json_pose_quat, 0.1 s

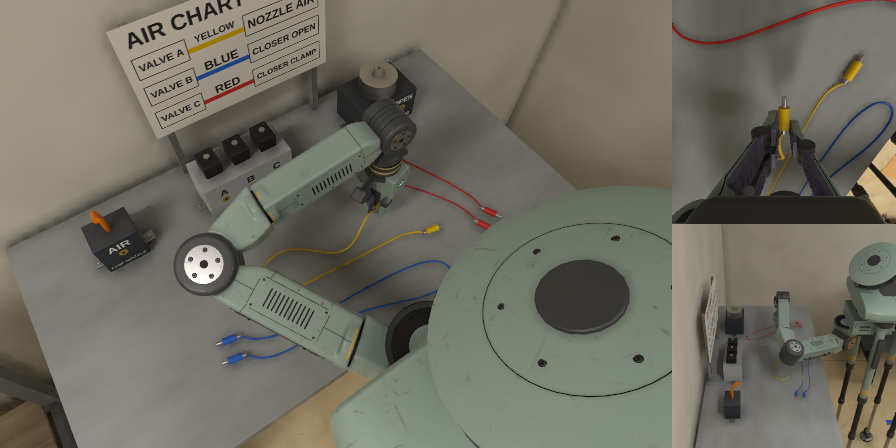R 542 -157 940, 0 0 -100, -95 -31 0, 12. Base. Camera 154 213 1779, 41 -28 -87, -56 -83 1
{"arm": {"position": [0.542, -0.157, 0.940], "rotation": [0.003, 0.811, -0.586, 0.000], "gripper": 0.012}, "base": [0.000, 0.000, 0.000]}

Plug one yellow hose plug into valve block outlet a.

{"arm": {"position": [0.567, -0.099, 0.939], "rotation": [-0.001, 0.889, -0.458, 0.001], "gripper": 0.007}}
